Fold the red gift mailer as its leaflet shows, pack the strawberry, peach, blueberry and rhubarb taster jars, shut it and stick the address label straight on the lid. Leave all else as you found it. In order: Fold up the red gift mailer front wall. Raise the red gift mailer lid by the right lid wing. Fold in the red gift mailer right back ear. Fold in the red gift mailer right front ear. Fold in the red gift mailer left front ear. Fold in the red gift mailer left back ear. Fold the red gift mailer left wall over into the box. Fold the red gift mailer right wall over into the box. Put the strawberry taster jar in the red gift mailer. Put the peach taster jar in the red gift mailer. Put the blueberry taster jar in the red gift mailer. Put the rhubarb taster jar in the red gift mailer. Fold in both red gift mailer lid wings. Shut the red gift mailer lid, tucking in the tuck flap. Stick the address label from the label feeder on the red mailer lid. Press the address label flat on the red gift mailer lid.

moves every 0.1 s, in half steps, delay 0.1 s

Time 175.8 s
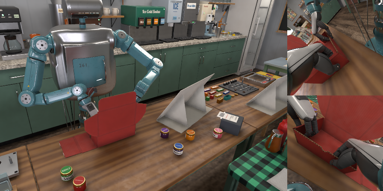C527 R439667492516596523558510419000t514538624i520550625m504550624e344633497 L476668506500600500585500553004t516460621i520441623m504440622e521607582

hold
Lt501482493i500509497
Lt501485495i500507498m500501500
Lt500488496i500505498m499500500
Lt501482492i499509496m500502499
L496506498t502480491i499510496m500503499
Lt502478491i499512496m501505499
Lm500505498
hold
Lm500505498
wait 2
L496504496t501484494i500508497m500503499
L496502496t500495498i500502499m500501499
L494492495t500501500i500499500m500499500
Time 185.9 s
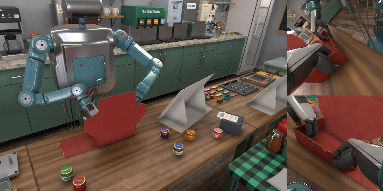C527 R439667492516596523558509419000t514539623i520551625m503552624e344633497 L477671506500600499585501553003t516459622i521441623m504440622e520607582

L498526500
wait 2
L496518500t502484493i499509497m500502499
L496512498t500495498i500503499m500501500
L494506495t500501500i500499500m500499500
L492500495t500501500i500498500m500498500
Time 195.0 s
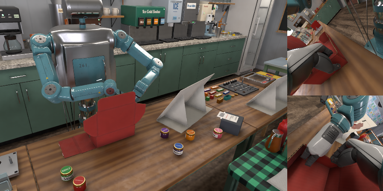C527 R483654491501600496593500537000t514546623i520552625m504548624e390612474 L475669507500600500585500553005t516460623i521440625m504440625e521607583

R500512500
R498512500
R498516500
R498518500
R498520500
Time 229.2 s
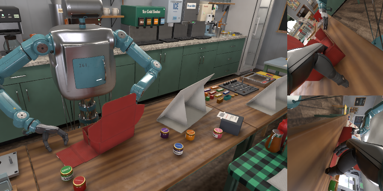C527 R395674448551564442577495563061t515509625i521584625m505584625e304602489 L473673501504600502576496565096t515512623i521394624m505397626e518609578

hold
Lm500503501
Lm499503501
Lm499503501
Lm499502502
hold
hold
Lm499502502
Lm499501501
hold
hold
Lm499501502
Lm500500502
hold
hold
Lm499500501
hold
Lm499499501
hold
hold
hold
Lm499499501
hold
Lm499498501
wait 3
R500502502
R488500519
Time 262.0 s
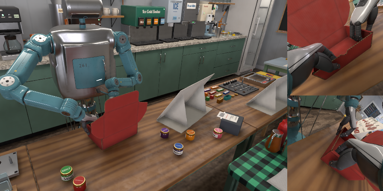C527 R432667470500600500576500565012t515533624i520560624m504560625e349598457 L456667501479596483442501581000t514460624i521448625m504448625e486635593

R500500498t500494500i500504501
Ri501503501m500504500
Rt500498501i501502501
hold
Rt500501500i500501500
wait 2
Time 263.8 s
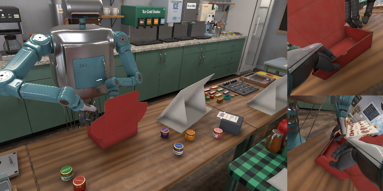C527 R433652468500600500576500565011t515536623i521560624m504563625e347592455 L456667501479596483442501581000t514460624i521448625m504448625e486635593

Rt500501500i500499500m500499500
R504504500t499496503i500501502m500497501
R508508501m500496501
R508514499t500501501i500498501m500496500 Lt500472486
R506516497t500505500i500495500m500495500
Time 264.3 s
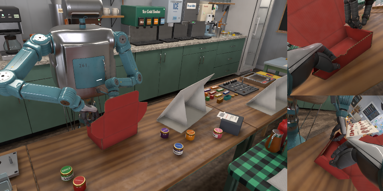C527 R434653468500600500576500565007t515536625i521558625m504559626e347592455 L456667501479596483442501581000t514460624i521448625m504448625e486635593

R504518496i500495500m500495500
R502520498t500504500i500494500m500495500
R500520500t500502499i500498499m500499499
R500522500t501512496i500492497m500496498
R498524500t500507498i500495498m500498499
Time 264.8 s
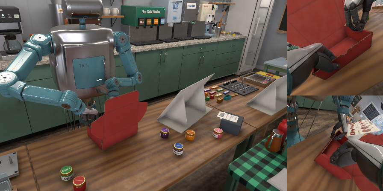C527 R434656468500600500576500565000t515541624i521553626m504553625e349594455 L456667501479596483442501581000t514460624i521448625m504448625e486635593

hold
Rt500508497i499495498m500498499
Rt501509497m500497499
Rt501510497i499494498
R498520500t501511496i500493497 L500510500t500479491i499516493m500504499
R498508500t501512496m501496499 L500506500t500493498i500506498m500501500
R496496502t501514495i499492497 L500500500t500501500i500499500m500499500
R496494502t501513495i499493497 Lt500501500i500499500
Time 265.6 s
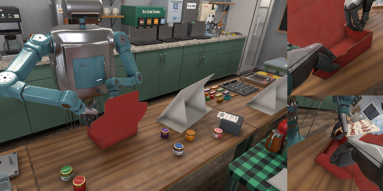C527 R434656468500600500576500565000t515542624i522551625m504552625e349594455 L456666501479596484442501581000t515461624i521447626m504448625e486635593

R498494502t501509497i499496499m500498499 Lt499501500i500498500m500498500
R500498500t501505498i500498499 Lt499501500i500498500m500497500
Ri500497498 Lt500505500i500493500m500493500
Rt501506498i500495498 Lt500511500i500487499m500488500
Rt501508498i499495498m500498499 Li500490500
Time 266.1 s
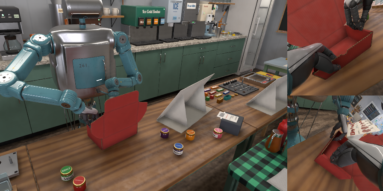C527 R434655468500600500576500565000t515544623i521551625m504551625e348594455 L456667501478596484442500581008t515465624i521441626m504442625e486635593

R493492491498502498500t501506498i499496499m500499499 L500490500
R478474476496508496500t501500499i499500499m500502500 L500472500i500499500
R465468454497516494500t501494500i500505500m500505500 L500458500
R456478437497522494500t501486501i500510500m500512501 L500454500
R455488427495524491500t500493501i500506501m500505501 L502456500
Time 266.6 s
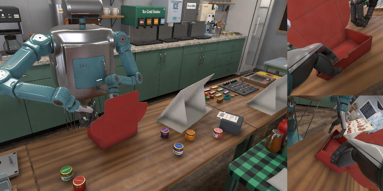C527 R429650461503600498581499559000t515541623i521555625m504555625e342591455 L456660501478596484442500581024t515473624i521433625m504433625e486635591

R458492425493526491500t500491501i500508501m500507501 L502456500
R462492426493526491500t500496500i500504500m500503500 L510462505500504498500t500502500i500498500m501498500
R464492426495526491500t500491500i500509500m500509500 L523472510502510498500e536484500
R474494423495524491500t500497500i500503500m500503500 L535480516502516498500t501503500i500497500m500497500
R490500419493522493500t500493500i500506500m500506500 L538482520502516498500
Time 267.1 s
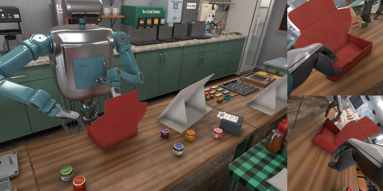C527 R419648442510599491592495539024t515528624i521566625m504567626e329587458 L459651503479597486446500584028t515475624i521432625m504432625e489633588

R505506416493520493500t500497500i500503500m500503500 L538482520502516496500t500503500i500497500m500497500
R509508414492520495500t500492500i500508500m500508500 L538480518500516496500t500502500
R517510417492522495500t500497500i500503500m500503500 L536480518500518498500t500503500i500497500m500497500
R530510423492522495500t500493500i500507500m500507500 L536480520502518498500
R540510426492522495500t500497500i500503500m500503500 L538482522502516498500t500503500i500497500m500497500
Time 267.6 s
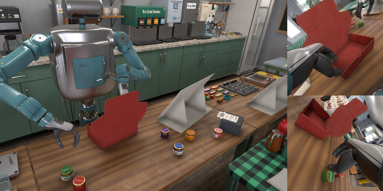C527 R421650420512598483597491522038t515521624i521573625m504573626e333588457 L469646508479597490459501591035t515478624i521428625m504428625e501626594

R542508424490522495500t500492500i500507500m500507500 L538482522502516498500
R532506441492516497500t500488500i500511500m500511500 L528486519502512498500
R517502470t500484500i500515500m500515500 L513492509500506498500
Rt500487500i500512500m500512500
L500500500
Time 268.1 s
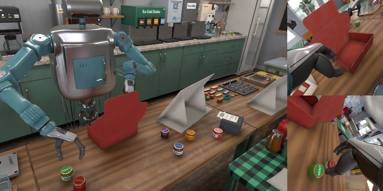C527 R428651406512597477599490510070t515505625i521589626m504589626e344591455 L475642512480598493469500595040t515481624i521425625m504425625e510619600

hold
hold
hold
B505500500
B517500500
B531500500
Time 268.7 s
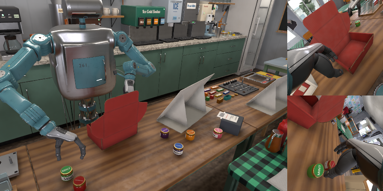C527 R428651406512596477599490510079t515500624i521593626m504593626e345591454 L476642512480598493468501595040t515481624i521425625m504425625e511619600

B540500500
B538500500
B525500500
hold
hold
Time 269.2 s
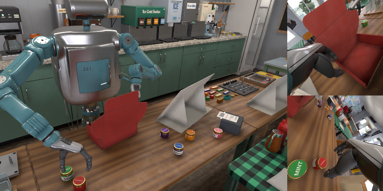C527 R439652390512597477599490510079t515500625i521593626m504593626e354591440 L486643496480598493468500595040t515481624i521425625m504425625e520619585

hold
hold
hold
hold
hold
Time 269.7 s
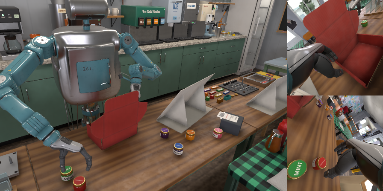C527 R438651391512597477599490510079t515500625i521593626m504593626e354591440 L485642497480598493468500595040t515481624i521425625m504425625e520619585

hold
R504522498
R508542499
R510552501
R510552499
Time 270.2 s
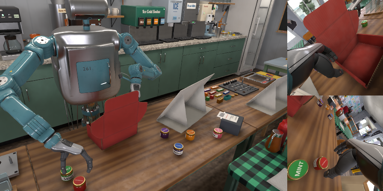C527 R439655391512597477599490510079t515500625i521593626m504593626e356593441 L485642497480598493468500595040t515481624i521425625m504425625e520619585

R508552499
R506552499
R502550498
R500548498
R500530498
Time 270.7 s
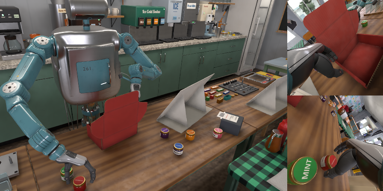C527 R441669391512597477599490510079t515500625i521593626m504593626e363600443 L485642497480598493468500595040t515481624i521425625m504425625e520619585

R500512500
hold
R500500500t501502500i500499500m500498500
Rt501504500i500496500m500495500
Rt500504500
Rt500504500i500496500m500495500
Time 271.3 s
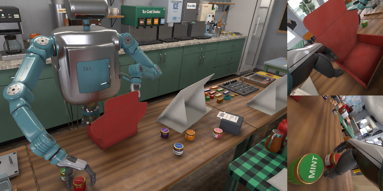C527 R441673391512596477599490510075t515502625i521592626m504591626e365602444 L485642497480598493468500595040t515481624i521425625m504425625e520619585

Rt500504500i500496500m500495500
Rt500504500i500496500m500495500
Rt500504500i500496500m500495500
Rt500504500i500496500m500495500
Rt500504500i500496500m500495500
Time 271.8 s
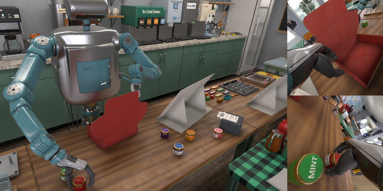C527 R441672391512596477599490510062t515507624i521585626m504583626e365602444 L485642497480598493468500595040t515481624i521425625m504425625e520619585

Rt500504500i500496500m500494500
Rt500504500i500495500m500494500
Rt500499500i500495500m500494500
Rt500499500i500495500m500494500
Ri500494500m500494500
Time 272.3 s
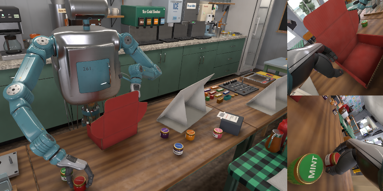C527 R441672391512596477599490510050t515512625i521578626m504574626e365602444 L485642497480598493468500595040t515481624i521425625m504425625e520619585

Ri500494500m500499500
Ri500494500m500501499
Ri500494500
Rt500508500i500496499m500496499
Rt501520498i500490497m500491498
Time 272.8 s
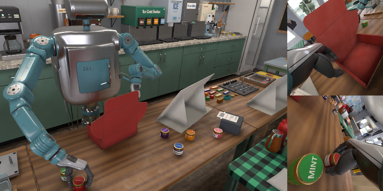C527 R441672391512596477599490510047t515510625i521571626m504572625e365602444 L485642497480598493468500595040t515481624i521425625m504425625e520619585

Rt502531494i500483495m500489497
Rt502532493i499481494m500489497
Rt502533493i499480494m500488497
R500500502
Rt502525495i499484496m501490497
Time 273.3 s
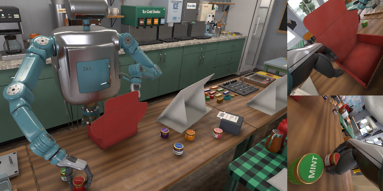C527 R440672391512597477599490510043t515513624i521570625m504570625e365602444 L485642497480598493468500595040t515481624i521425625m504425625e520619585

R500500502t502524496i499486496m501491497
hold
Rt502524496
hold
R500480500
R502442500
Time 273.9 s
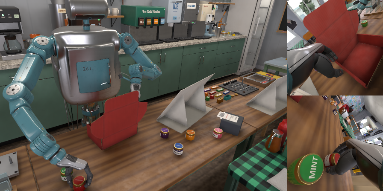C527 R440672391512597477599490510043t515512625i521570625m504569626e365602444 L485642497480598493468500595040t515481624i521425625m504425625e520619585

R498414500t501526495i499485496
R491410505
R476426520t501529494i499483495m500489496
R456444540t502531493i500481494
R442464556t502533493i500480494m501488496
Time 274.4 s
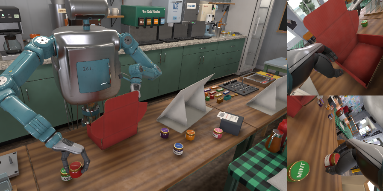C527 R437653394512596476599490510043t516512624i521570625m504569625e354593441 L485642497480598493468500595040t515481624i521425625m504425625e520619585

R441478568500498500500
R448486575500496500500
R452492577502494500500
R453496580502492500500
R453496582502492500500
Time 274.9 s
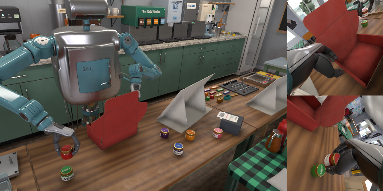C527 R423648412513596476599490512042t516512625i522569625m504569625e333585446 L485642497480598493468500595040t515481624i521425625m504425625e520619585

R465496585502492500500
R483496589502492500500
R500500593500492500500
R508502593500490500500
R519502588
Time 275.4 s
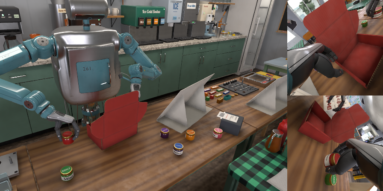C527 R418648435514596477598490519042t516512625i522569625m504569625e322581452 L485642497480598493468500595040t515481624i521425625m504425625e520619585

R532500580502494500500
R551500574
R563502567500496500500e544588507
R568502561e554620526
R568502559e564624539
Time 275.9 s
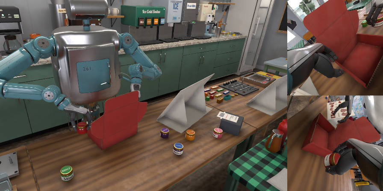C527 R430648455515596479597490524042t516512625i522569625m504569625e327592452 L485642497480598493468500595040t515481624i521425625m504425625e520619585

R575502554500502500500e578610538
R582502545e592600542
R584504539e599592551
R587504537e604584563
R569502531e585560557
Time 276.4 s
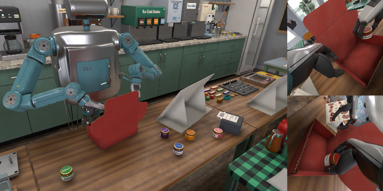C527 R450649466515597479597490523042t516512625i522569625m504569625e348620463 L485642497480598493468500595040t515481624i521425625m504425625e520619585

R536500518
hold
hold
hold
R498528500e493516529
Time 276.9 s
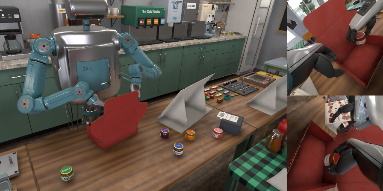C527 R457650470515597479597490523042t516512625i522569625m504569625e360628470 L485642497480598493468500595040t515481624i521425625m504425625e520619585

R496556500e490530557
R496570502e487530563
R498568502
R500562502
R500550500
